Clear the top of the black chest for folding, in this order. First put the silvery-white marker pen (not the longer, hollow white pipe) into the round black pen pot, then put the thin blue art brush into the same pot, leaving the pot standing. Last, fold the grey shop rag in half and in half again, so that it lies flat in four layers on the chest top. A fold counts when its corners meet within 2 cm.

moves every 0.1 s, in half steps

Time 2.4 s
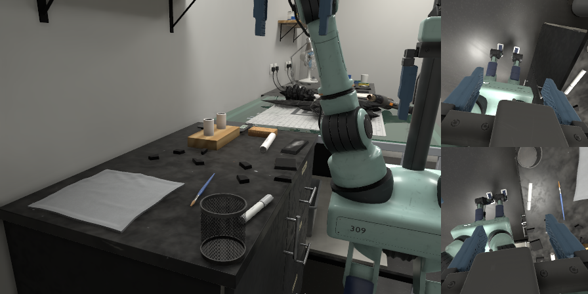C517 R529496397500600500408500540094e555474457 L577525363500600500408500540094e646477390

R500500500500500500484
R497518503502502499500
R493544510505504496477
R485582519510506493500
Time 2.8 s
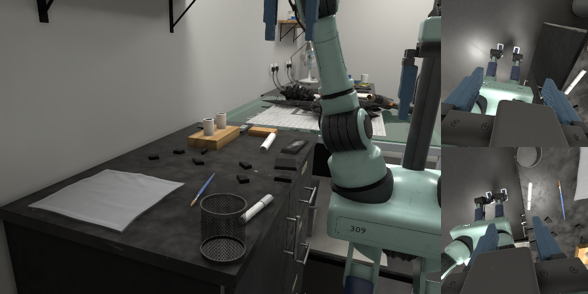C517 R529499398501600501409500541055e555474458 L577525363500600500408500540094e646477390

R477618528516510489500
R470644532519512488500
R469660536523514485500
R467664537523514485500
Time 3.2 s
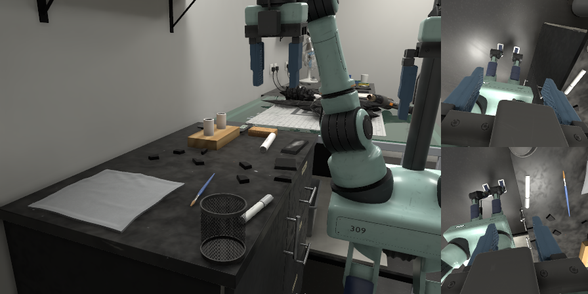C517 R524520402508599511411502546055e556474461 L577525363500600500408500540094e646477390

R467668539523514487500
R467666539523512487500
R469666538524512489500
R471662535522512490500
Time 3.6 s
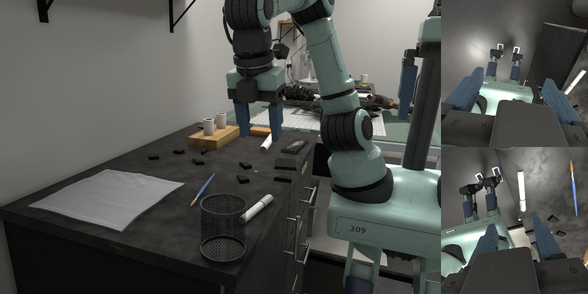C517 R519545408516596523415501552055e552475457 L577525363500600500408500540094e646477390

R474658532522512490500
R479648527516510491500
R485636519511506495500
R491618511
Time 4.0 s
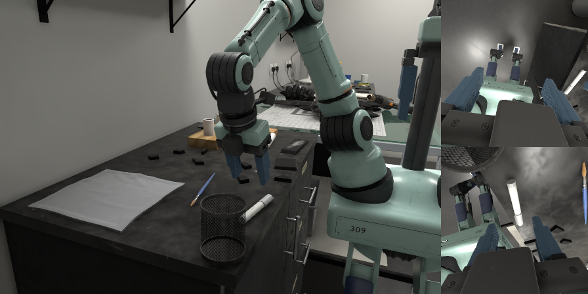C517 R516568412521593530418501557055e544479449 L577525363500600500408500540094e646477390

R495598506
R499572502
R501542502500500500500
hold
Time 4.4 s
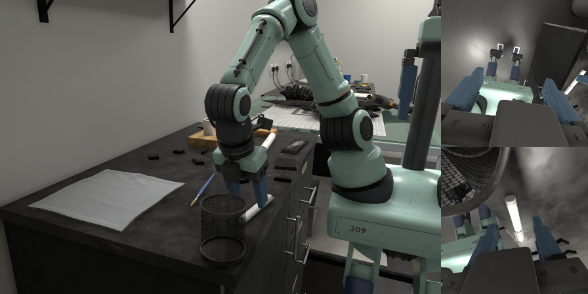C517 R516579412521593531418500557055e539482445 L577525363500600500408500540094e646477390

R500506500
hold
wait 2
R500502500
R498508499
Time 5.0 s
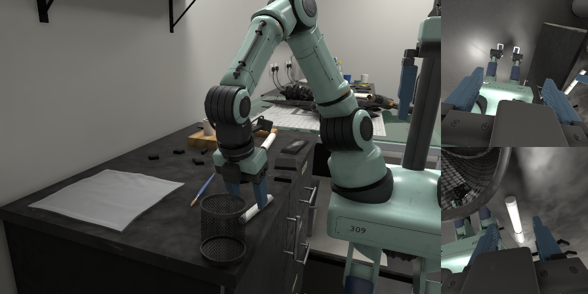C517 R516579412521593531418500557055e539482445 L577525363500600500408500540094e646477390

R498512499
R495516497
R497516497
R498516499
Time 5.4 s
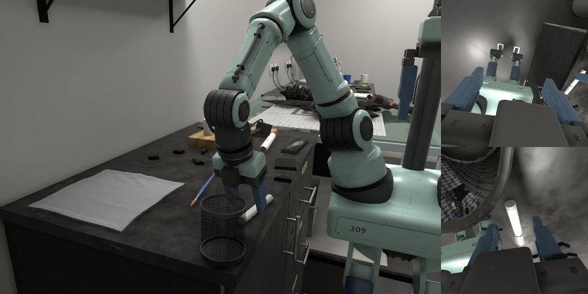C517 R515581412521593531418500557055e538483444 L577525363500600500408500540094e646477390

R499516498
R500516500
R500516500
R500516500
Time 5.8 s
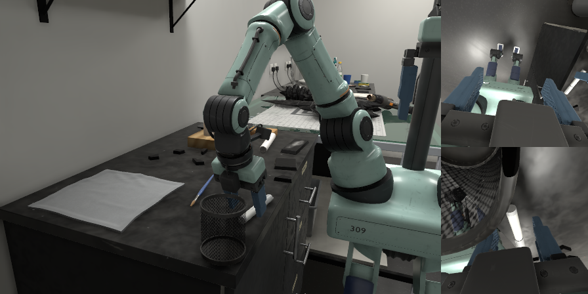C517 R515584412521593531418500557055e537484443 L577525363500600500408500540094e646477390

R500516500
R500516500
R500516500
R500516500
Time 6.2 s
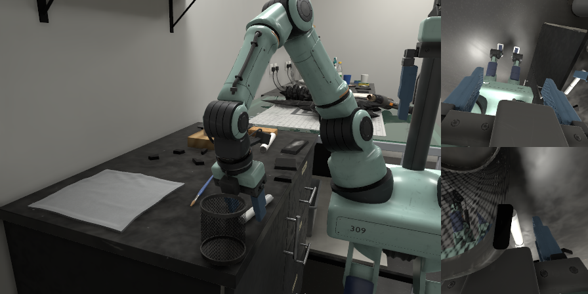C517 R515586412521593531418500557055e536485442 L577525363500600500408500540094e646477390

R500516500
R500516500
R500518500
hold
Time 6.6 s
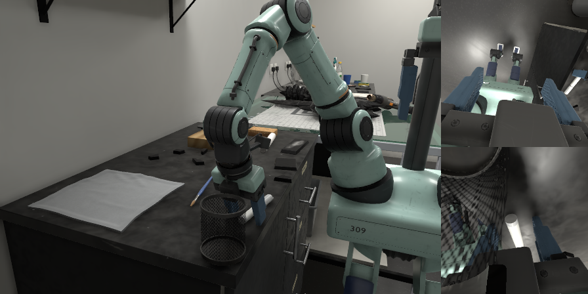C517 R515588412521593531418500557055e535485441 L577525363500600500408500540094e646477390

R500500500
hold
hold
hold
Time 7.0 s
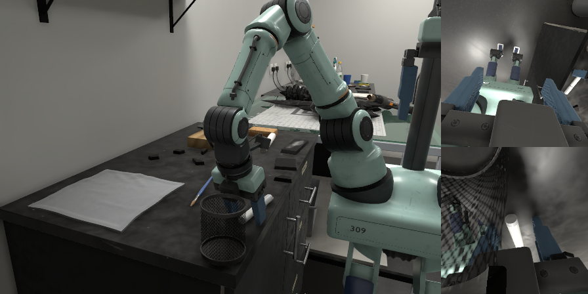C517 R515588412521593531418500557055e535485441 L577525363500600500408500540094e646477390

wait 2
R500500500500500500460
R500500500500500500460
R500500500500500500460
R502500499500500500477
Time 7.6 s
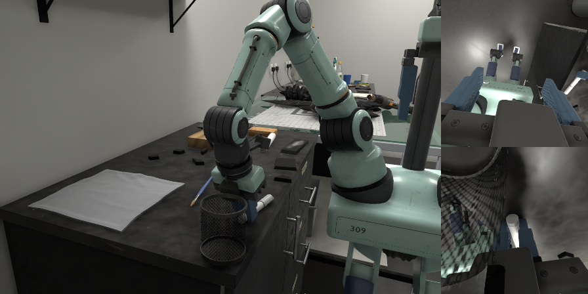C517 R515588412521593531418500557016e535485441 L577525363500600500408500540094e646477390

hold
hold
hold
hold
R498476499
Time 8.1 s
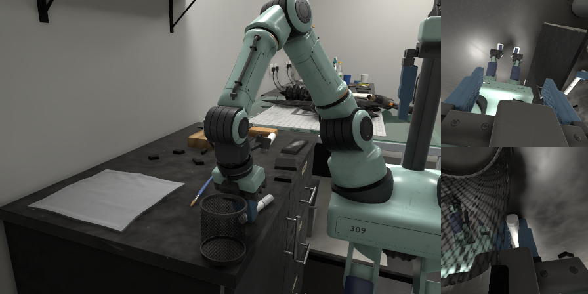C517 R515588412521593531418500557016e535485441 L577525363500600500408500540094e646477390

R498448499496500501500
R496412493495500504500
R494390487491500505500
R489384476479500512500
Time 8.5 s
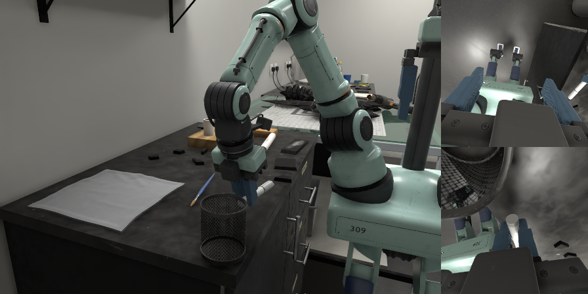C517 R515576411519594528418500557016e539482445 L577525363500600500408500540094e646477390

R482390466464498521500
R476394453449496531500
R471396444438494539500
R467394435431494543500
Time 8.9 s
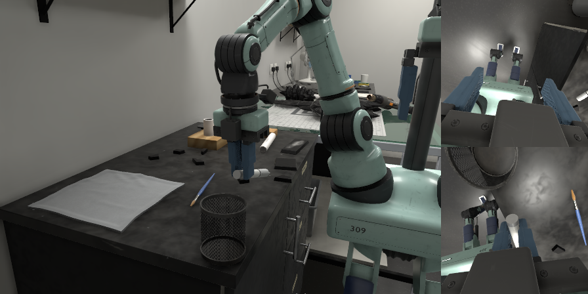C517 R511560404504600503416502555016e550476456 L577525363500600500408500540094e646477390

R466392431427494544500
R465398429427494544500
R466406431427494542500
R464414427427494544500
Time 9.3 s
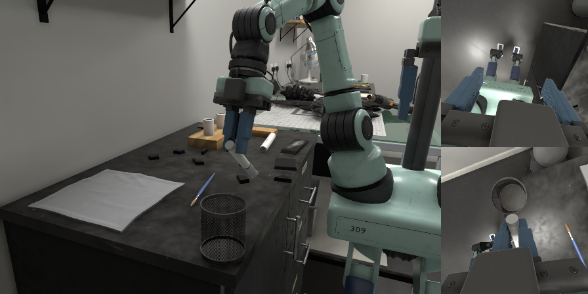C517 R506545393482592466414503551016e561473468 L577525363500600500408500540094e646477390

R461418424425494544500
R459428416425494544500
R459440414429494541500
R464460425440494536500
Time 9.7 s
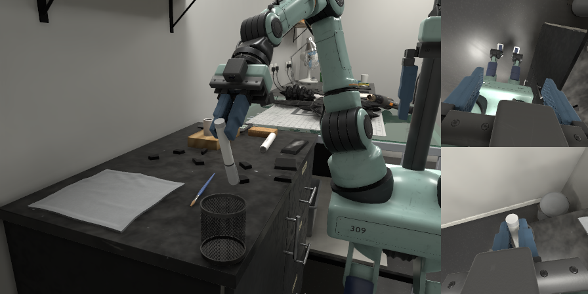C517 R500534380466567434412502547016e564474476 L577525363500600500408500540094e646477390

R471476442452496528500
R481490464470498519500
R490496480
hold
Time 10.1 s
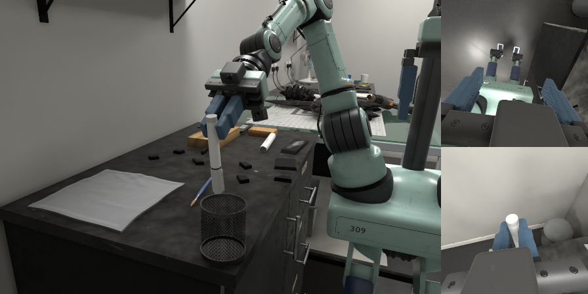C517 R497532375461551424411500546016e558476479 L577525363500600500408500540094e646477390

hold
R502500499498500501500
hold
R500500500
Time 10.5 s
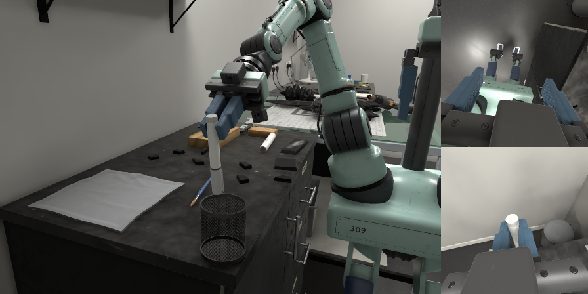C517 R497532374460550423411500546016e558476479 L577525363500600500408500540094e646477390

hold
hold
R501522502
R504546505
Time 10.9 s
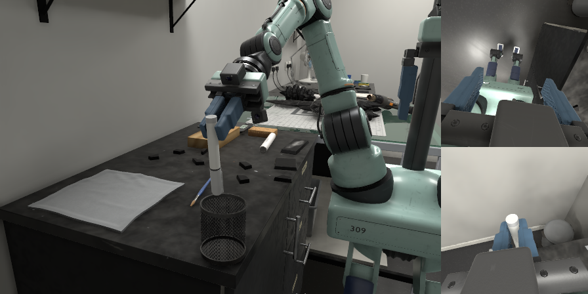C517 R497533374460550423411500546016e557476479 L577525363500600500408500540094e646477390

R507574509
R507588510
R508596512
R508594512
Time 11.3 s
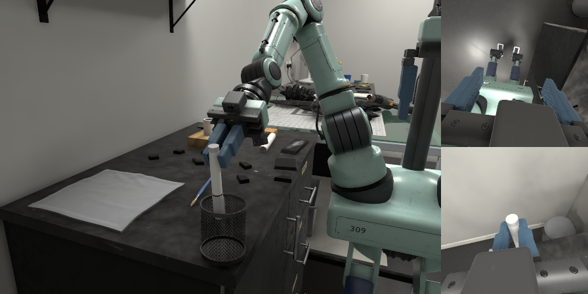C517 R498546376460550423411500546016e552478478 L577525363500600500408500540094e646477390

R505584511
R505570509
R504558507
R504548507500500500518
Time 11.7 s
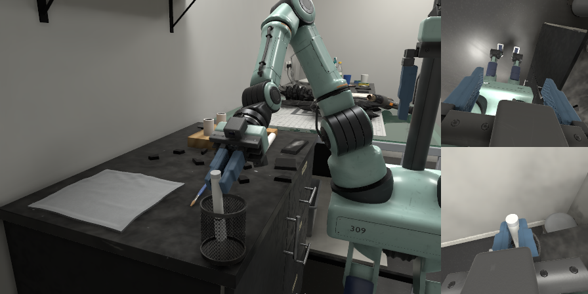C517 R498557377460550423411500546016e546480476 L577525363500600500408500540094e646477390

hold
R501518504
hold
R500504500
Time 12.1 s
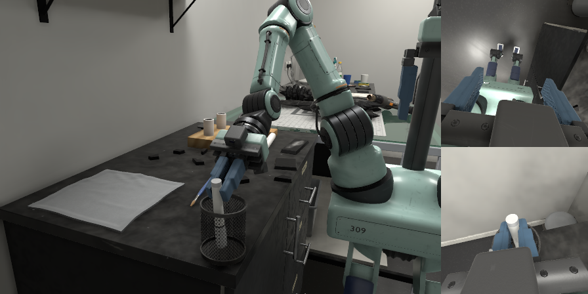C517 R498560378460550423411500546020e544481474 L577525363500600500408500540094e646477390

hold
hold
hold
hold
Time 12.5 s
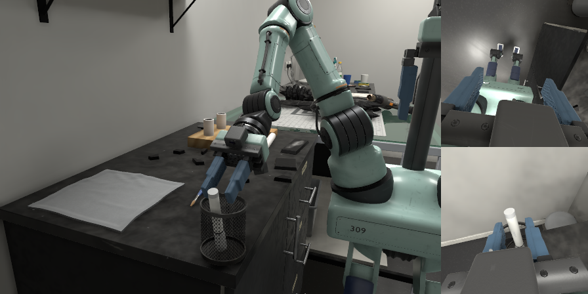C517 R499560378460550423411500546034e544481474 L577525363500600500408500540094e646477390

hold
hold
R507482519
R517464539
R525446564502500499500
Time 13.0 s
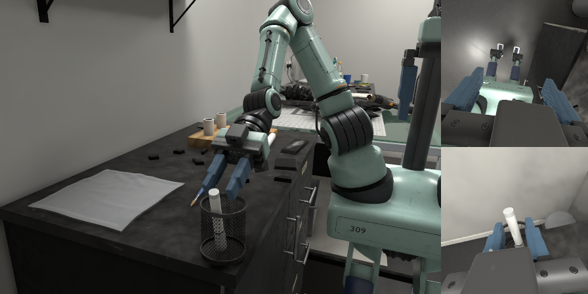C517 R499558379460550423411501546034e545481477 L577525363500600500408500540094e646477390

R526444582508498498507
R514464598529496492500
R496492609554494485504
R478518619573492479500
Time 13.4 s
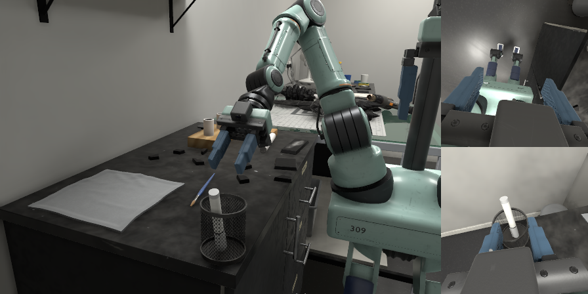C517 R502552393463559428411498545042e559480490 L577525363500600500408500540094e646477390

R468534626584490474500
R461540632589488470500
R458542637591488468500
R459542639590486466500
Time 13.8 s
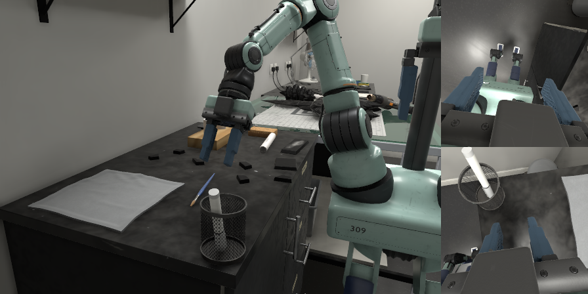C517 R497557412477588459407493537042e562476482 L577525363500600500408500540094e646477390

R459540639589486464500
R460544634587486462500
R461550626583486464500
R470566598565488471500
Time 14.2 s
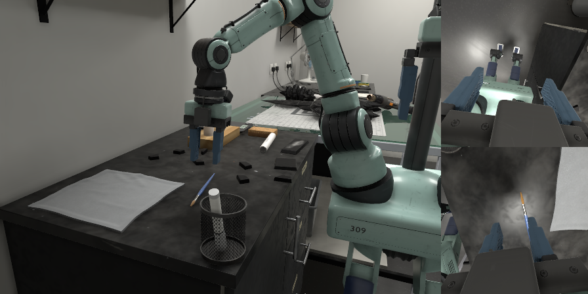C517 R491564432496600500404496527042e552475467 L577525363500600500408500540094e646477390

R479582571544492481500
R489586541524496489500
R494580523
R496556509506500498500
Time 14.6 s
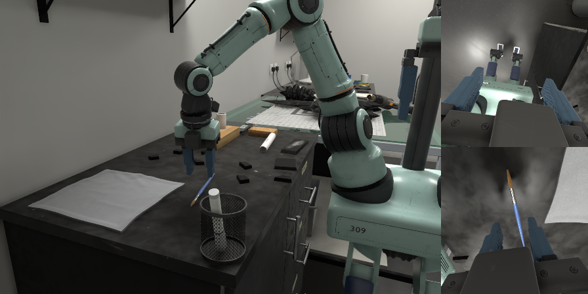C517 R488576440505598519403500524042e544479455 L577525363500600500408500540094e646477390

hold
hold
hold
hold
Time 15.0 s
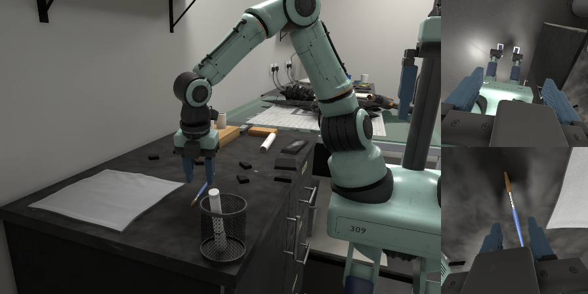C517 R488580441505598521403500524042e542480453 L577525363500600500408500540094e646477390

hold
R497516497
R494528493
R493538491
R494540493
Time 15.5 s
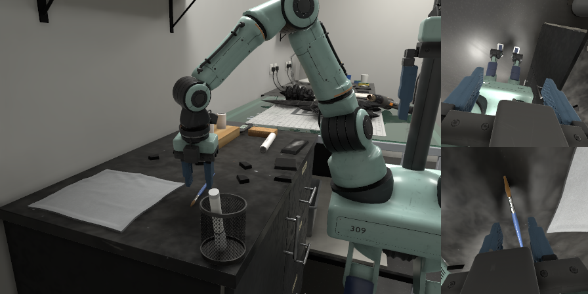C517 R488583440505598521403500524042e540481451 L577525363500600500408500540094e646477390

R494536495
R498532499
R498522499
hold
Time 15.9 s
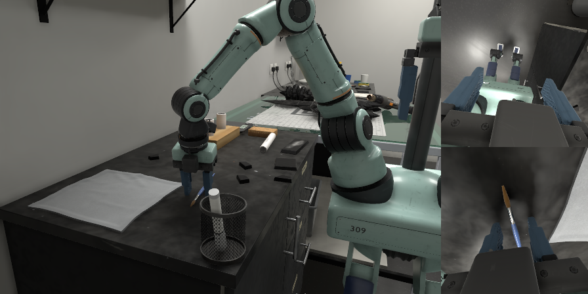C517 R487588440505598521403500524042e538482448 L577525363500600500408500540094e646477390

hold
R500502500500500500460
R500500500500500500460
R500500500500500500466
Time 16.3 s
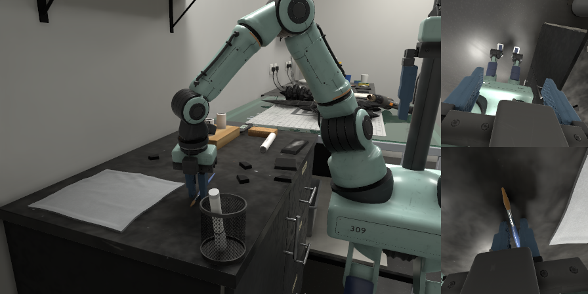C517 R487589440505598521403500524007e538483447 L577525363500600500408500540094e646477390

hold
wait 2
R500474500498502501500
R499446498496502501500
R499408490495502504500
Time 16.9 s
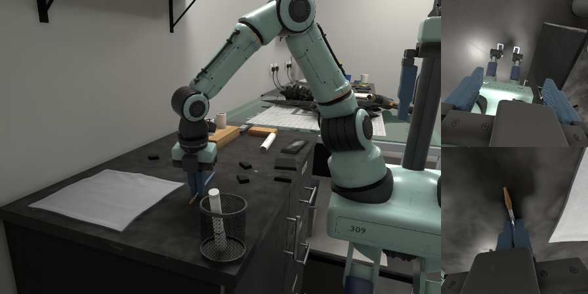C517 R487586439505598520403500524007e539482449 L577525363500600500408500540094e646477390

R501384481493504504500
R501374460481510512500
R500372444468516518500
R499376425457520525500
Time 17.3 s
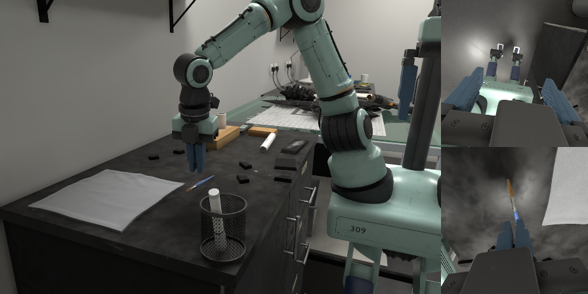C517 R487568435500599512404497528001e546477459 L577525363500600500408500540094e646477390

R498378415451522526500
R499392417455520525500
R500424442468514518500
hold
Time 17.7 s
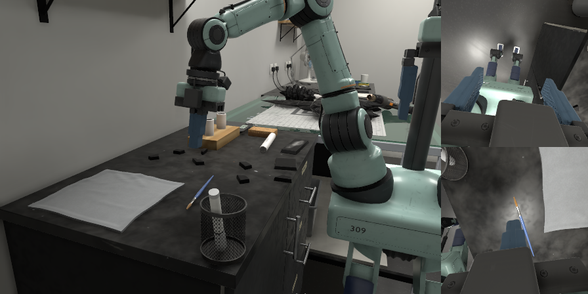C517 R486551423487599490408492539000e554475469 L577525363500600500408500540094e646477390

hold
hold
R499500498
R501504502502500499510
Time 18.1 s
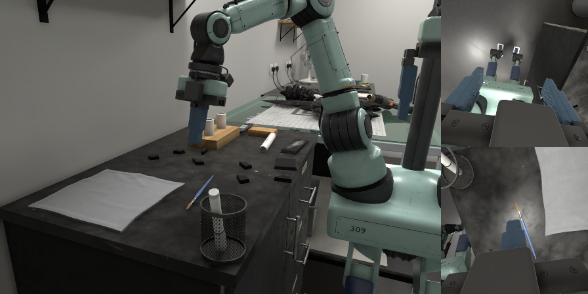C517 R486549421485598487409492541000e555475471 L577525363500600500408500540094e646477390

R500522515511496495500
R499542527521492488527
R498570544534486480500
R497586553542482473515
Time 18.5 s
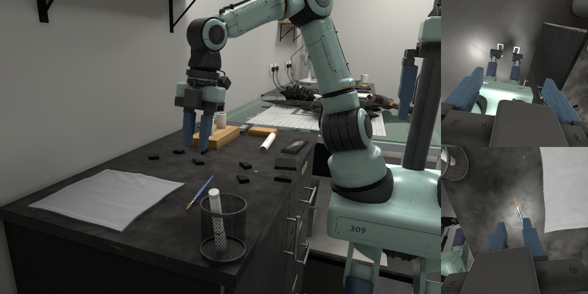C517 R486554424490599494407493537027e553475467 L577525363500600500408500540094e646477390

R498594557546480472500
R497592553544482473500
R498592544532486480500
R498590536
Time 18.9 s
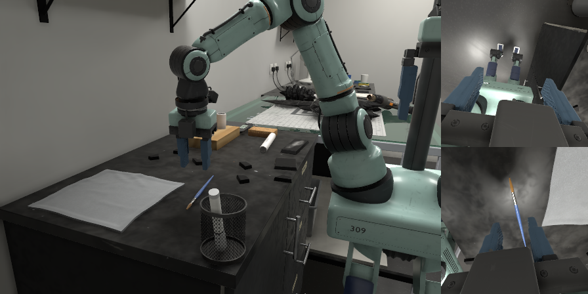C517 R486568432504599516404499527042e544478454 L577525363500600500408500540094e646477390

R497584526
R497570518
R498548509
hold
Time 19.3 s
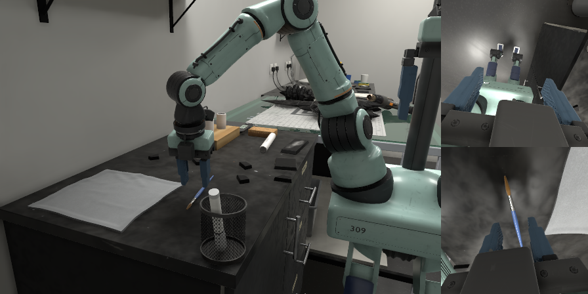C517 R486580436506598520403500526042e540481449 L577525363500600500408500540094e646477390

hold
hold
hold
R500502500
R499518498
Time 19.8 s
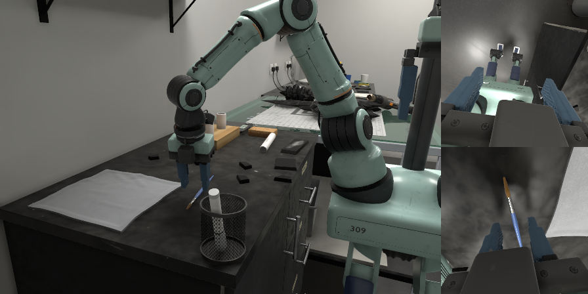C517 R486581436505598520403500526042e539481449 L577525363500600500408500540094e646477390

R499534498
R499546498
R499544498
R499532498
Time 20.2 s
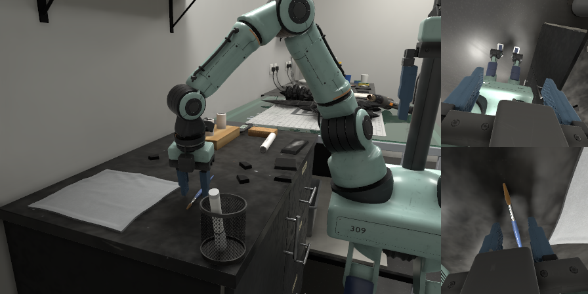C517 R485587436506598520403500526042e537483446 L577525363500600500408500540094e646477390

R500518500
hold
R500502500500502500460
R500502500500502500460
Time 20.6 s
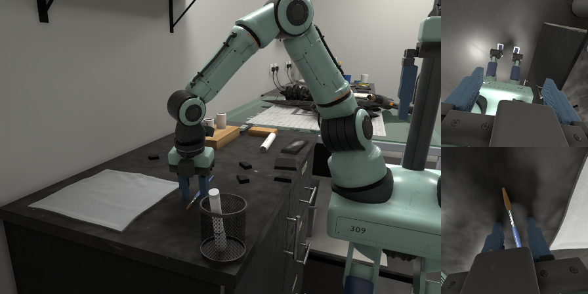C517 R485589436505598520403500526022e536484445 L577525363500600500408500540094e646477390

R500500500500500500478
R500500500
hold
hold
R500476500500502500500
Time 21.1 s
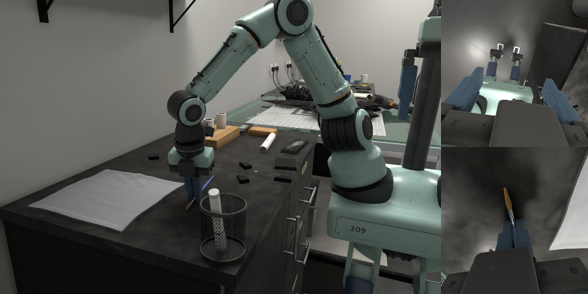C517 R485589436505598520403500526007e536484445 L577525363500600500408500540094e646477390

R501448498498502501500
R500410492497502503500
R501386481493504504500
R500374465481508512500
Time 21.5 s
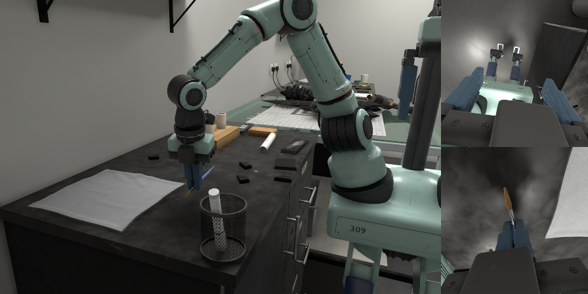C517 R485579435504598518404499527007e540481450 L577525363500600500408500540094e646477390

R500374448468514520500
R499376432457518525500
R500378421454520528500
R500378413450522529500
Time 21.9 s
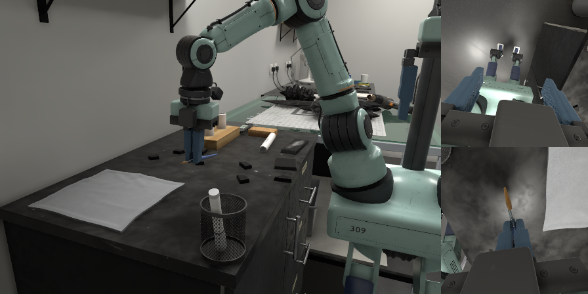C517 R485560426494600500406494535007e549476462 L577525363500600500408500540094e646477390

R501376408450522529500
R500376406448522529500
R500376404446522530500
R498382401443524533500
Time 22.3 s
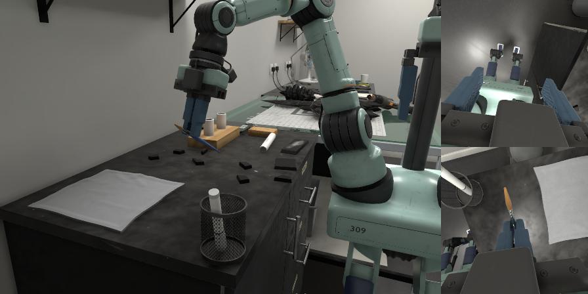C517 R485541412477594476413491548007e557475472 L577525363500600500408500540094e646477390

R499388396438526537500
R499398388438526537500
R501408381442526536500
R503424372443524535500
